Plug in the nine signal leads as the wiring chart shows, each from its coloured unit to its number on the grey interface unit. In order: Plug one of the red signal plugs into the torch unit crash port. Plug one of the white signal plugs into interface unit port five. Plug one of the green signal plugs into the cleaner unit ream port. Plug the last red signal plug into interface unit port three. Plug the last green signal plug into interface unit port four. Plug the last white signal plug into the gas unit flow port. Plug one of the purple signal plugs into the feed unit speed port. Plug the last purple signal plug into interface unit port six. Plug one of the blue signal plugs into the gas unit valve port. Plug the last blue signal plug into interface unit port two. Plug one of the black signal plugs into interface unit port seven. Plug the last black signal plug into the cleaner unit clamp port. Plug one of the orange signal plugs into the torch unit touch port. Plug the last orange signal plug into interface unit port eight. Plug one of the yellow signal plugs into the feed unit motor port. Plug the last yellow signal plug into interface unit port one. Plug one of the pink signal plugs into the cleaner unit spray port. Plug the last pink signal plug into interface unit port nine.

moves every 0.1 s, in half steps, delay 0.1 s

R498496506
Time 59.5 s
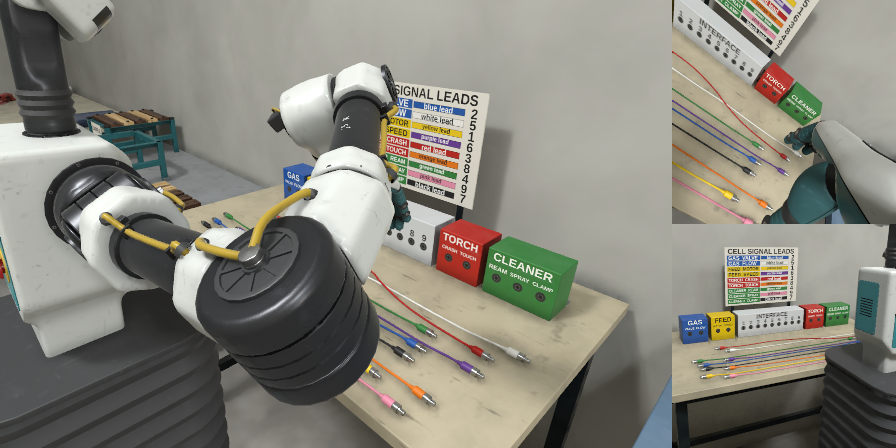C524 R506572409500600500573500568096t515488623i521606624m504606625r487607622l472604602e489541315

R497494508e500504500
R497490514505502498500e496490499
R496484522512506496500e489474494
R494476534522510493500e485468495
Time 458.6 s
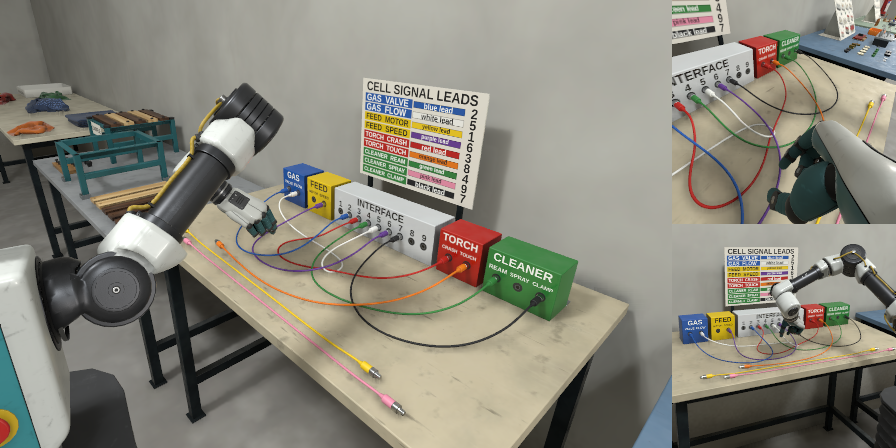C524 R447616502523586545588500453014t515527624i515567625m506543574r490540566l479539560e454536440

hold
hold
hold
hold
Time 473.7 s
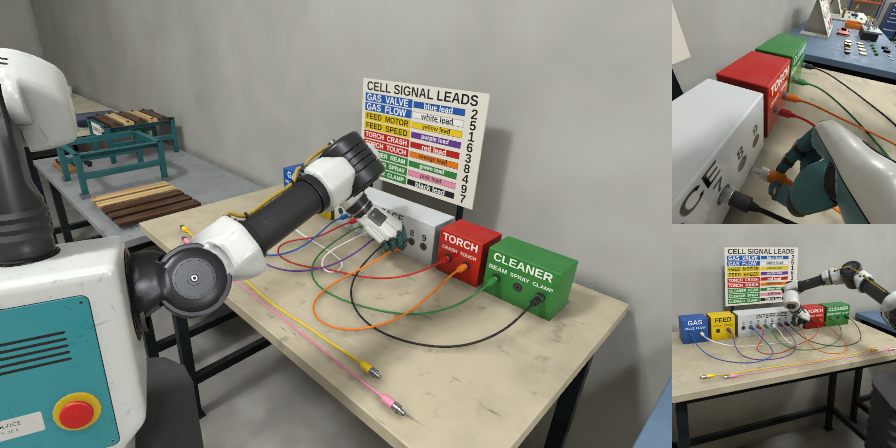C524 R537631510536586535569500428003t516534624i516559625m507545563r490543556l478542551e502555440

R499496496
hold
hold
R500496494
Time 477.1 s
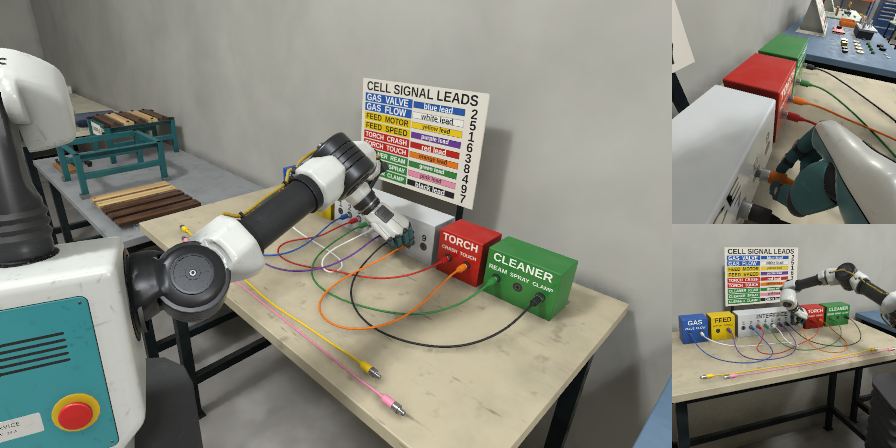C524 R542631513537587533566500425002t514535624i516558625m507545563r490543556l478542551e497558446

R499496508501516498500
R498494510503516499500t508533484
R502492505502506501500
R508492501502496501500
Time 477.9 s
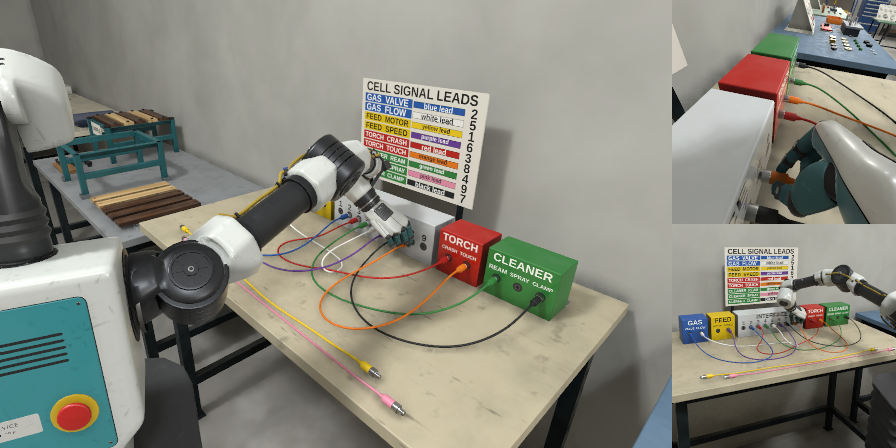C524 R542630514540587530559501420001t513536624i516559625m507545563r490543556l478542551e494559449

hold
R507496498502494501500t510532484
R510496497502492501500
R508496501503498499500
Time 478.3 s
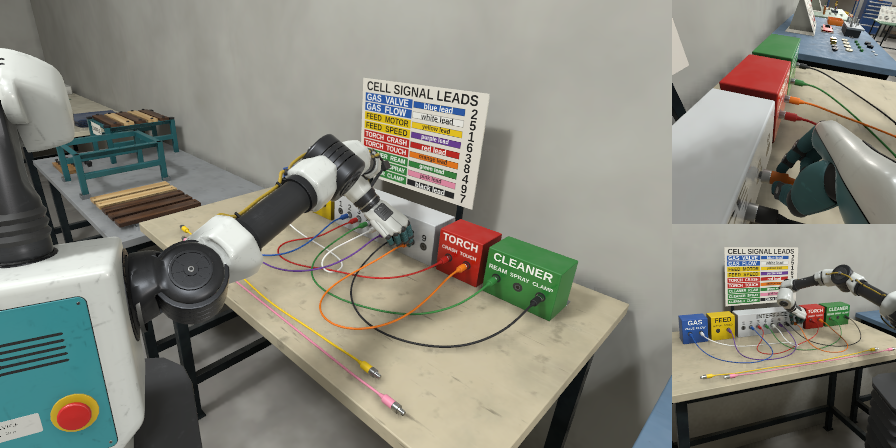C524 R543630514539587531562501421001t513536624i516559625m507545563r490543556l478542551e495558447

R504498506501506498500
R503498510501510498500
R502500511501510498500
R506500506503502499500
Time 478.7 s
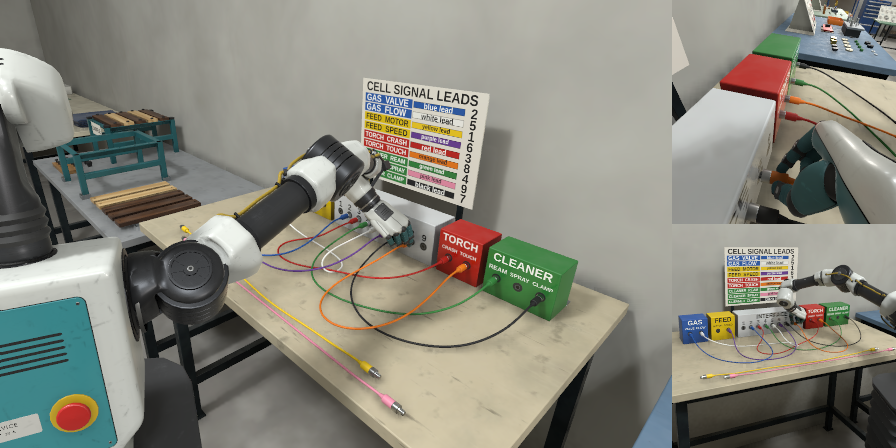C524 R543630515540587529558500419001t514536624i516559625m507545563r490543556l478542551e492561451

R509498499502494501500
R511498493502488501500t510531485
R513500494501488498500
R509498499501496498500
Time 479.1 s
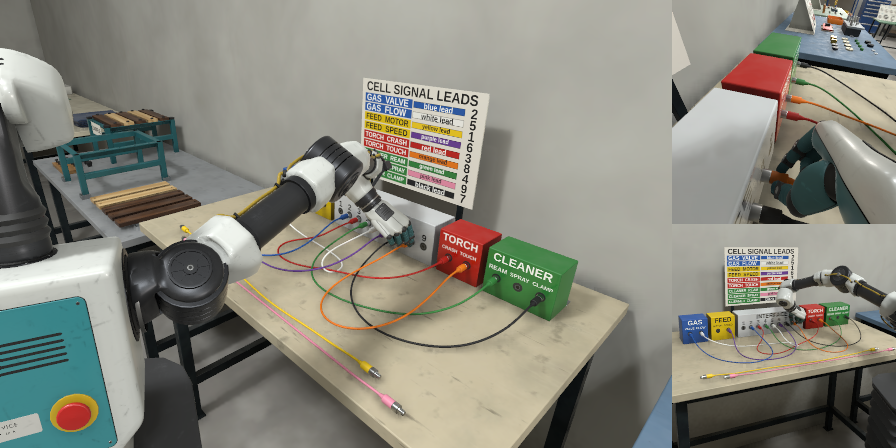C524 R543630515539587531562501421002t514535624i516558625m507545563r490543556l478542551e495559448

R506498502501506498500
R503498503t510533484
hold
R506498502502500501500
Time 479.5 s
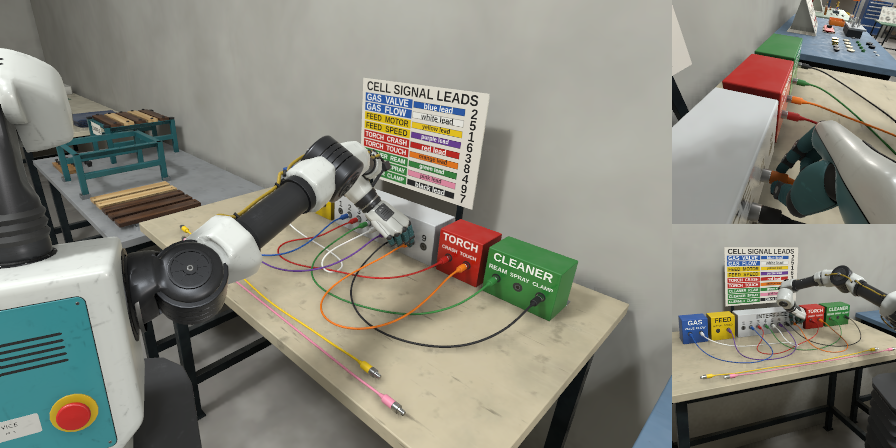C524 R543631515540587530560500420001t514536624i516558625m507545563r490543556l478542551e493560449

hold
hold
R503496499t506517494i503483493
R499494496500500500500t501500500i500499500
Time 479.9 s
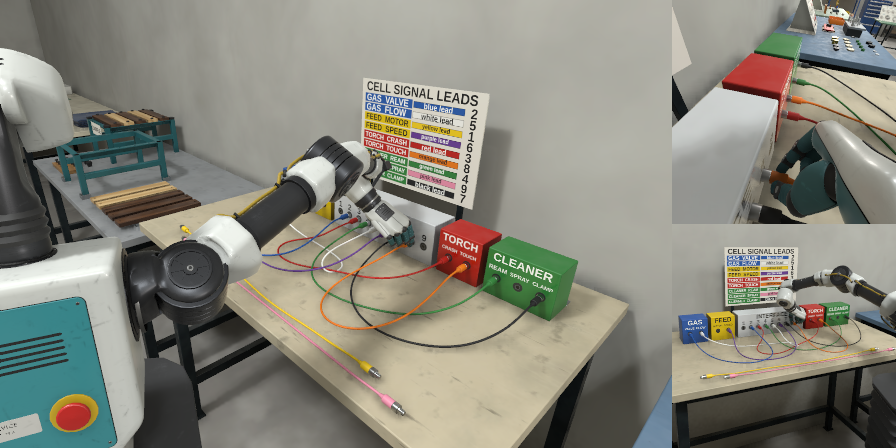C524 R543630515539587530560500420002t514536624i516559625m507545563r490543556l478542551e493560449

Rt500498500i500502500
R498492495t500496500i499504500
R495476492t501492500i500508500m500500502r500499502l500499501
R488456487i499508500m500497504r500497503l501497503
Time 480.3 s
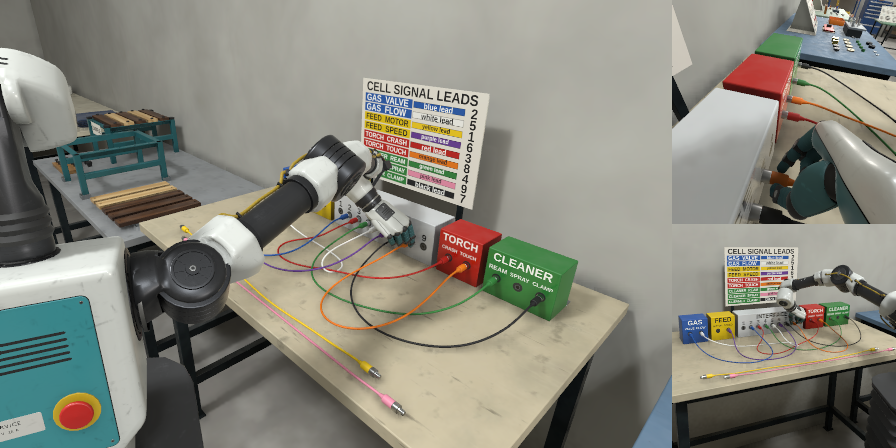C524 R543629515539587530560500420009t514531624i515563625m507545563r490543556l478542551e494558448

R478442477500496500500t501495500i500504500m500500505r500498506l500499504
R469440469500488500500t501499500m500498506r500499504l500499503
R455452471500476500500m499500507r500500503l501499506
R442466483500462500500i500499500r500500502
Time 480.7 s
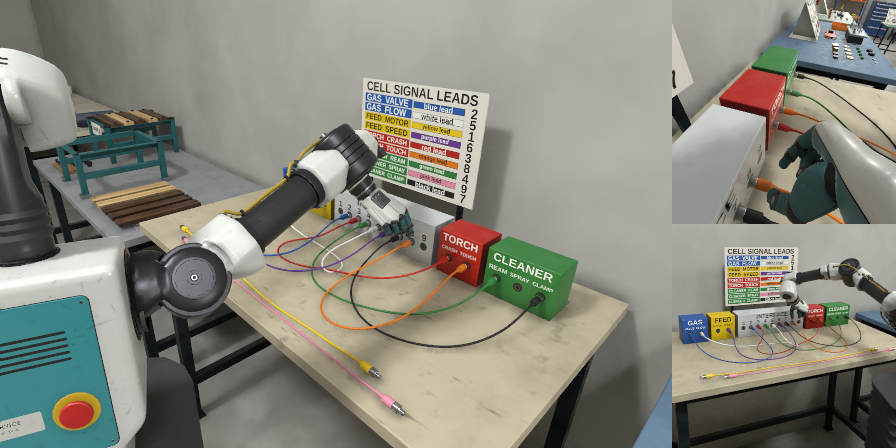C524 R537618510536587534567501426014t515526624i515568626m507543570r490541561l478540556e501551439

R427488508500448500500m500501504r500500502
R417506529500438500500r500500502
R407512534499434502500r500500502
R398508529499434502500r500500502
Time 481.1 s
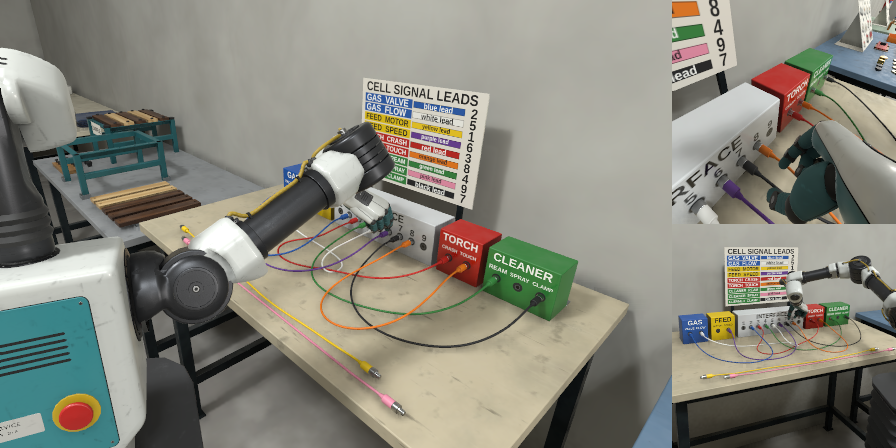C524 R520619516520587545591501459014t515527624i515567626m507543574r490540564l479539559e505549433

R393504521501432503500r500500502
R388504515502432501500
R383502506502432501500
R380502501502434501500
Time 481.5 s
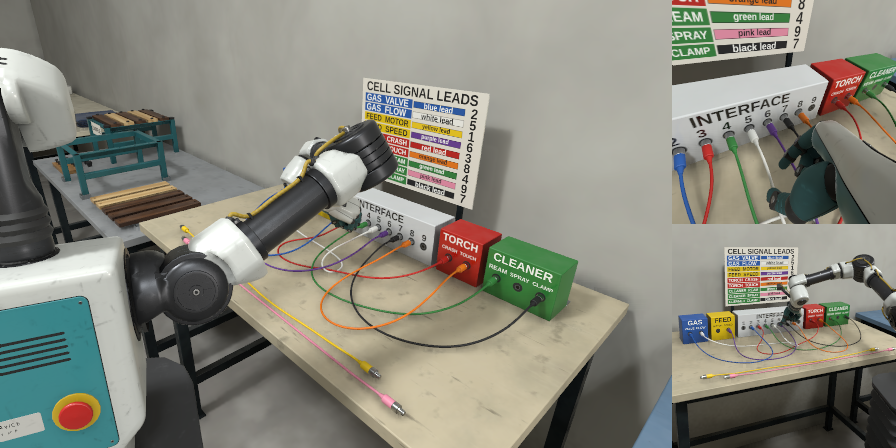C524 R496621520497587549600501505014t515527624i515567626m507543574r490540566l479539559e506547430

R382500491502436501500
R385500482502438501500
R406498479504450501500
R432498482504464501500
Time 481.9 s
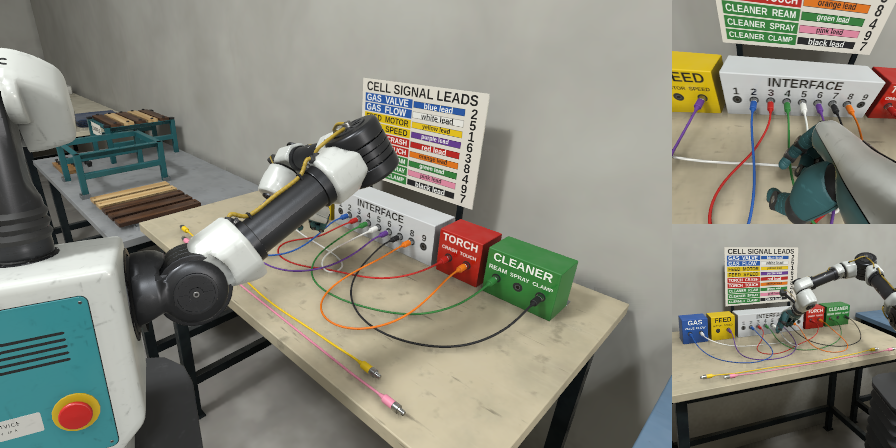C524 R473621517477587544589501545014t515527624i515567626m507543574r490540566l479539559e506546428

R464496489502480501500
R485496495
hold
hold
